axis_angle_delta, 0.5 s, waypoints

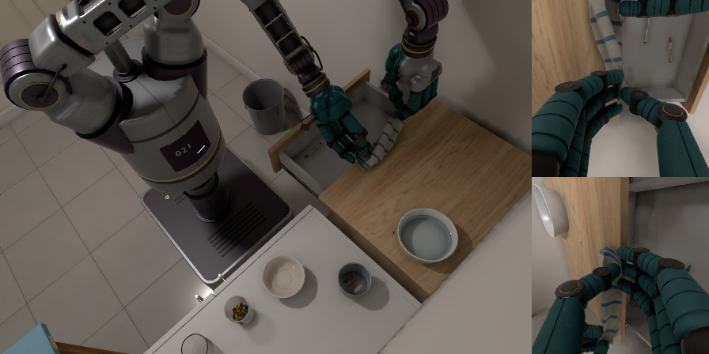R 508 422 167, 72 2 -69, -69 0 -72, 0, tips 0 -15 233, 37 6 234, 0 13 236, -37 5 235. L 523 606 236, 0 0 -100, -100 1 0, 0, tips 0 14 230, 37 -6 233, 0 -14 236, -37 -7 232. Camera 924 -135 1220, -46 22 -86, 65 74 -15

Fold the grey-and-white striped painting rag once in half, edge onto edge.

right position: 0.0 0.0 0.6; gripper: 0.0; thumb: 0.0 1.5 -0.6; index: 0.0 -0.3 -0.2; middle: 0.0 -1.1 -0.4; ring: 0.0 -0.4 -0.3
left position: 0.0 0.0 0.0; thumb: 0.0 -0.7 -0.3; middle: 0.0 0.8 -0.3; ring: 0.0 0.0 0.0
